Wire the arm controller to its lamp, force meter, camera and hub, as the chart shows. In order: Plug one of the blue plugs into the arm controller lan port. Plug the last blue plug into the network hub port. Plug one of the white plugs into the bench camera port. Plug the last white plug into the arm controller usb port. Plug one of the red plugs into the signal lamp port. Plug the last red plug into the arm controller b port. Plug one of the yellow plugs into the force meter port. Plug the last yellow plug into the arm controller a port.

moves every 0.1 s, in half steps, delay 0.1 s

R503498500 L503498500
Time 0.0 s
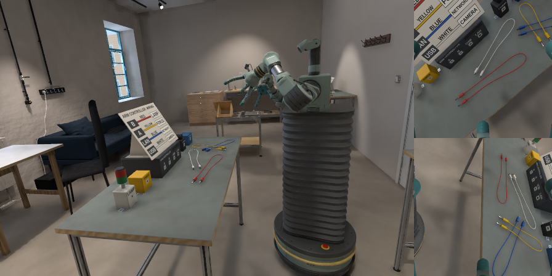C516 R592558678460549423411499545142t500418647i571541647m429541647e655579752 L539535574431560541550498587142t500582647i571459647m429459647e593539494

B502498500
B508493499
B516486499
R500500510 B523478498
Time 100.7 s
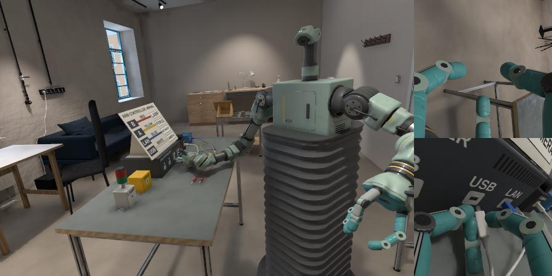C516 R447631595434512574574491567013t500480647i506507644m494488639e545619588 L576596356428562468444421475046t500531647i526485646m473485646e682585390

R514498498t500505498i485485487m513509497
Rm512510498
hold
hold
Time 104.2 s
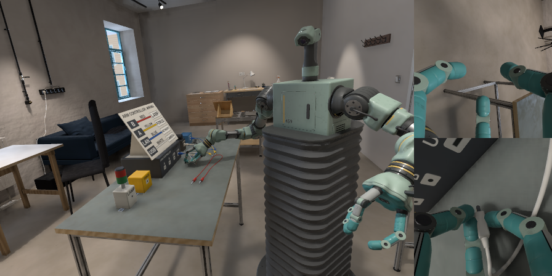C516 R459637589422561484560579513012t500480647i506506644m493489640e572603617 L576596356428562468444421475046t500531647i526485646m473485646e682585390

hold
R502500501
hold
hold
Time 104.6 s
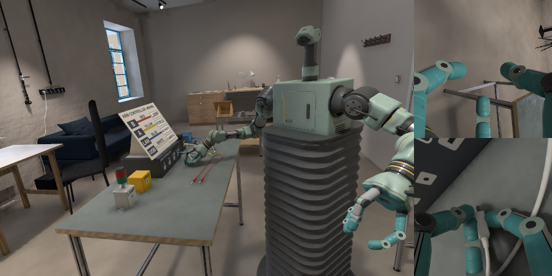C516 R459638589422561484560579513012t500480647i506506644m493489640e572602618 L576596356428562468444421475046t500531647i526485646m473485646e682585390

hold
Rt500496500i517507503m482522507
Rt500491500i525511503m472529507
Ri527512502m470532505
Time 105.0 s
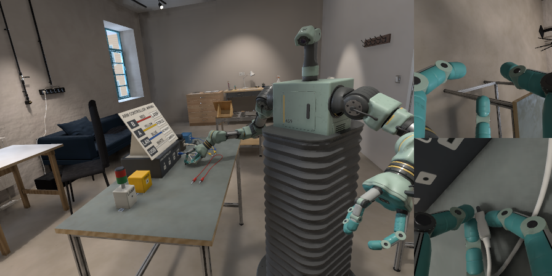C516 R459638589422561484560579513016t500479646i511507644m487496643e572602618 L576596356428562468444421475046t500531647i526485646m473485646e682585390

Ri523512502m484521501
Ri516511501m493512501
R503508502500500497500m497511502
Ri507508502m498511503
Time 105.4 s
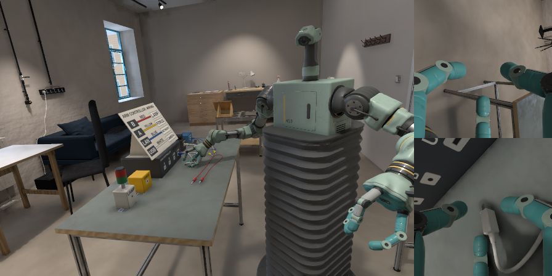C516 R459637589422560484559580513048t500471647i532513645m471513645e572602618 L576596356428562468444421475046t500531647i526485646m473485646e682585390

Ri505508503m499511503
R503510505i503507503m499511503
Ri501507503m499511503
Ri500507502m500511502
Ri498507502m501511502
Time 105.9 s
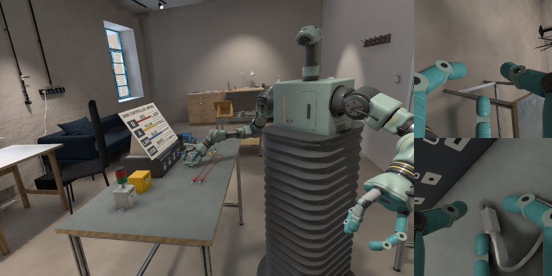C516 R459637589422561484559580512048t500471647i532514647m472514647e572602618 L577596356428562469444421475046t500531647i526485646m473485646e682585390

Ri497507502
Ri496507502m502511502
Ri495507501m503511501
Ri494508501m504511501
Ri493508500m504511500
Ri493508500m505511500e499496504
R501510506i493508500
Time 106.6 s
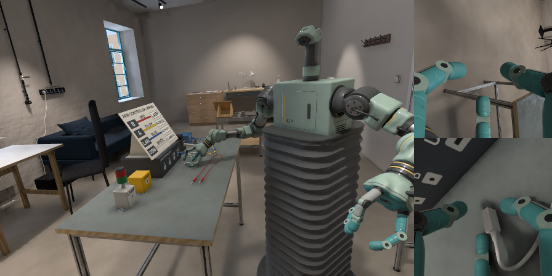C516 R459637589422561484559580512046t500471647i528514648m472515648e572602618 L577596356428562469444421475046t500531647i526485646m473485646e682585390

R501506506i494508499m505510500e496482515
R503500505m506510500e499480514
R509494505
R518488504i498505500
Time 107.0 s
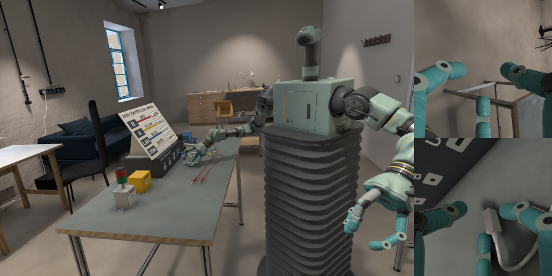C516 R459636589422561484560579512042t500471647i522517647m475517647e571599620 L576596356428562468444421475046t500531647i526485646m473485646e682585390

R530484501501502498500i499504500m502506500
R541480499501504498500i501500500m502506499
R548476497501504498500i504495500m500503499
R547476496501504498500i504493500m497494500
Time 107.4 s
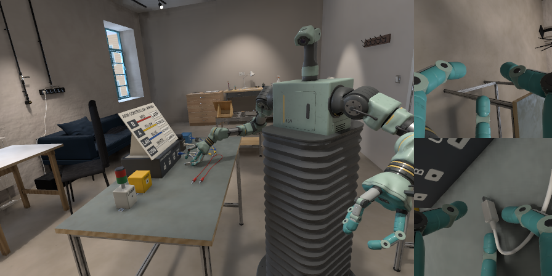C516 R464634589423562485561579512045t500471647i521521647m480525647e574598621 L576596356428562468444421475046t500531647i526485646m473485646e682585390

R538480497500504497500m496492500
R527486498m496491500
hold
hold
